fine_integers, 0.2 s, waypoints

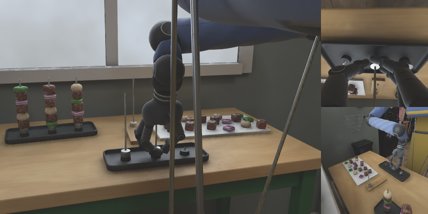R 616 -17 38, 37 -6 -93, 15 99 0, 13, tips 0 -24 175, 15 -3 170, -15 25 179. Camera -246 346 414, 89 -38 -26, -39 -92 2
61584,-1719,3770,2137,27503,-391,1278,0,-2437,17519,1517,-280,16968,-1517,2463,17930

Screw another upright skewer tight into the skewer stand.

61916,-1756,3859,2097,27482,-392,3702,0,-3077,17626,1517,3096,17763,-1517,2838,17834
